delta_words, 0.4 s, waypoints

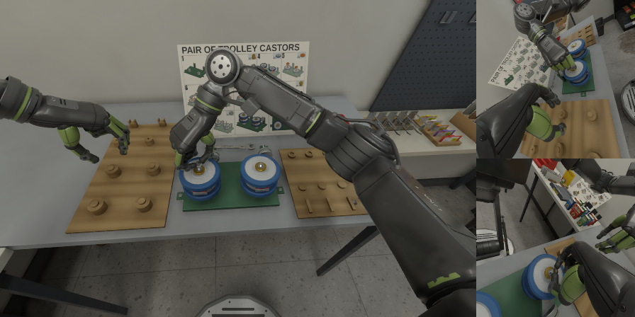R -95 369 307, 1 100 -2, -80 0 -60, 2, tips 18 34 106, 18 58 108, 7 45 65, -10 42 58, -21 41 52. L -277 313 297, 0 100 1, -83 1 -56, 40, tips 15 -20 124, 24 -74 126, 7 -75 126, -10 -40 66, -22 -39 59. Base. Head 0 48. Camera 490, 0 75 67, 100 0 0

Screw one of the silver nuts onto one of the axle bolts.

R down 4 tipnear 1 tipright 1 close 2t500502498i501495498m500500500r500499501l501500500 L right 0t500500500m500500500r500500500l500500500 B500500500 E501499
